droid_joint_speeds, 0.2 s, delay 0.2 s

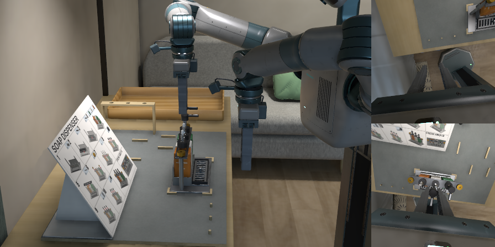R joints 110 41 -93 119 -72 91 -82, 501 -170 1091, 0 0 -100, -35 -94 0, 24. L joints 133 42 -123 131 -67 69 -124, 440 200 1068, 0 -1 -100, -35 -94 1, 40. Torso joints 702. Base. Camera 932 1351 1661, -26 -89 -37, -96 28 -1

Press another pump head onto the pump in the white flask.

[-0.04, 0.01, -0.01, 0.02, -0.05, -0.02, 0.00, 1.00, 0.00, 0.00, 0.00, 0.00, 0.00, 0.00, 0.00, 0.69, 0.000, 0.000, 0.000, 0.00]
